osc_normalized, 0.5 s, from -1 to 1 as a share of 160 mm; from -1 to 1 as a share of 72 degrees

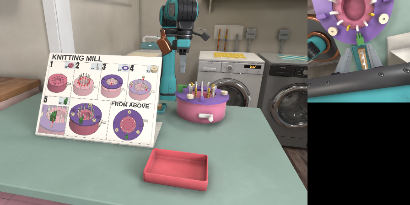R 549 130 193, 0 0 -100, 100 2 0, 36. Camera 1497 212 399, -92 -20 -35, -21 98 1

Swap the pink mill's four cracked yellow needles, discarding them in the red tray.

[0.019, -0.026, -0.360, 0.000, 0.000, 0.000, 0.35]
